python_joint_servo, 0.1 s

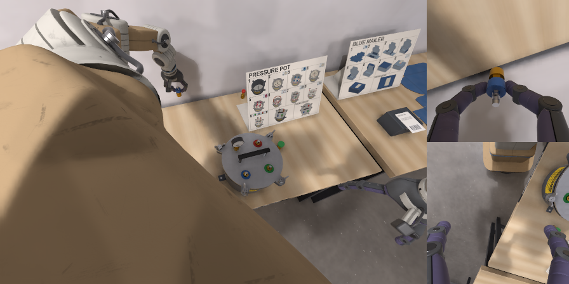R joints 93 5 -97 81 -84 4 76, 399 -93 368, 0 0 -100, 0 100 0, 126, tips 0 -74 146, 0 74 147. L joints 24 68 -47 50 -47 -8 22, 292 699 180, 16 20 -97, -78 63 0, 19, tips 0 16 145, 0 -19 146. Torso joints 752. Base. Head 55 60. Camera 54 59 824, 28 41 -87, 82 -57 0
right.servo_j([1.617, 0.090, -1.696, 1.409, -1.458, 0.064, 1.321])
right.gripper.move(0.126)
right.move_thumb(0.000, -0.074, 0.146)
right.move_index(0.000, 0.074, 0.147)
left.servo_j([0.417, 1.185, -0.820, 0.872, -0.821, -0.144, 0.385])
left.gripper.move(0.019)
left.move_thumb(0.000, 0.016, 0.145)
left.move_index(0.000, -0.019, 0.146)
torso.move(0.752)
base.move(0.000, 0.000, 0.000)
head.move(0.959, 1.046)

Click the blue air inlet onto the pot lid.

left.servo_j([0.270, 1.276, -0.779, 1.163, -0.784, -0.213, 0.543])
left.gripper.move(0.004)
left.move_thumb(0.000, -0.014, 0.128)
left.move_index(0.000, 0.025, 0.118)
